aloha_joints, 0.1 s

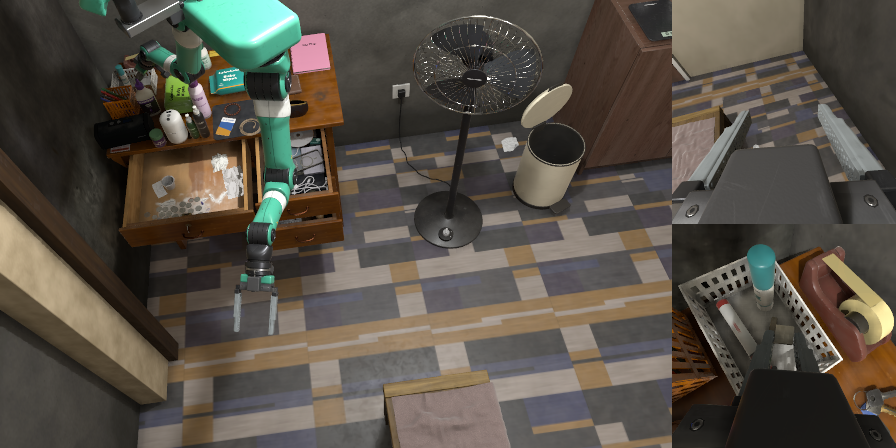R joints 82 16 71 7 -49 -16, 95 -686 809, 19 -59 -78, -94 -35 4, 23. L joints 42 9 102 -1 -50 1, 386 554 972, 64 60 -48, 68 -73 0, 80. Torso joints 413. Base. Camera 489 1157 2308, -29 -44 -85, -76 64 -7
[0.735, 0.158, 1.788, -0.022, -0.879, 0.022, 1.00, 1.425, 0.272, 1.246, 0.130, -0.860, -0.274, 0.29, 0.413, 0.000, 0.000, 0.000]

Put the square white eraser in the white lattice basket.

[0.735, 0.158, 1.788, -0.024, -0.878, 0.024, 1.00, 1.409, 0.351, 1.065, 0.095, -0.819, -0.282, 0.16, 0.413, 0.000, 0.000, 0.000]
